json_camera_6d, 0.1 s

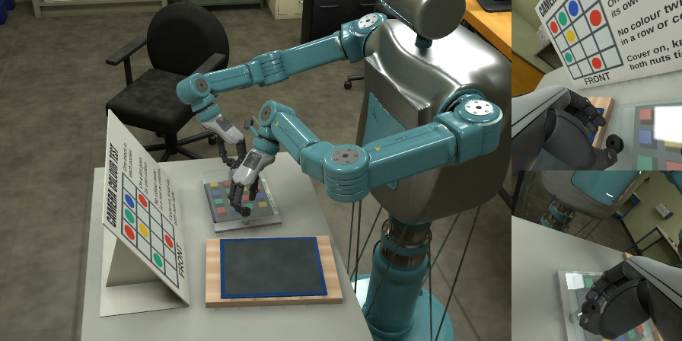R -67 -27 1623, -1 80 60, 84 34 -43, 18, tips 15 30 124, 24 63 125, 6 62 126. L -24 76 1467, -1 80 60, 58 -48 66, 35, tips 15 -22 125, 24 -72 125, 6 -71 126. Base. Camera 1024, 2 -80 -60
{"right": {"position": [-0.067, -0.027, 1.623], "rotation": [0.547, -0.496, 0.674, 0.837, 0.337, -0.431], "gripper": 0.018, "thumb": [0.015, 0.030, 0.124], "index": [0.024, 0.063, 0.125], "middle": [0.006, 0.062, 0.126]}, "left": {"position": [-0.024, 0.076, 1.467], "rotation": [-0.814, -0.356, 0.460, 0.581, -0.483, 0.655], "gripper": 0.035, "thumb": [0.015, -0.022, 0.125], "index": [0.024, -0.072, 0.125], "middle": [0.006, -0.071, 0.126]}, "base": [0.000, 0.000, 0.000]}

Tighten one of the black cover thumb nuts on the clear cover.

{"right": {"position": [-0.067, -0.025, 1.623], "rotation": [0.547, -0.494, 0.676, 0.837, 0.344, -0.427], "gripper": 0.003, "thumb": [0.016, 0.041, 0.121], "index": [0.023, 0.057, 0.124], "middle": [0.006, 0.057, 0.123]}, "left": {"position": [-0.025, 0.082, 1.473], "rotation": [-0.819, -0.354, 0.452, 0.574, -0.488, 0.658], "gripper": 0.035, "thumb": [0.015, -0.022, 0.125], "index": [0.024, -0.072, 0.126], "middle": [0.006, -0.071, 0.126]}, "base": [0.000, 0.000, 0.000]}
